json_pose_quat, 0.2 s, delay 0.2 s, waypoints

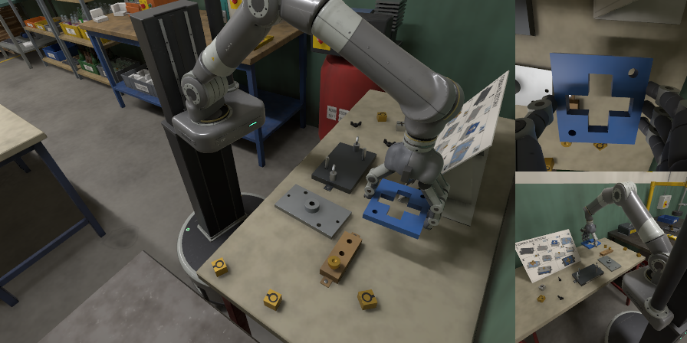R 704 124 140, 1 -1 -100, 96 27 1, 122, tips 0 -76 177, 30 69 179, 0 69 178, -30 69 178. Base. Camera 907 -425 725, -62 43 -66, 64 76 -10
{"arm": {"position": [0.704, 0.124, 0.140], "rotation": [0.006, 0.606, 0.796, 0.001], "gripper": 0.122, "thumb": [0.000, -0.076, 0.177], "index": [0.030, 0.069, 0.179], "middle": [0.000, 0.069, 0.178], "ring": [-0.030, 0.069, 0.178]}, "base": [0.000, 0.000, 0.000]}

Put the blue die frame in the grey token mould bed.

{"arm": {"position": [0.616, 0.171, 0.147], "rotation": [0.003, 0.604, 0.797, -0.001], "gripper": 0.107, "thumb": [0.000, -0.044, 0.178], "index": [0.030, 0.051, 0.180], "middle": [0.000, 0.050, 0.179], "ring": [-0.030, 0.050, 0.179]}, "base": [0.000, 0.000, 0.001]}
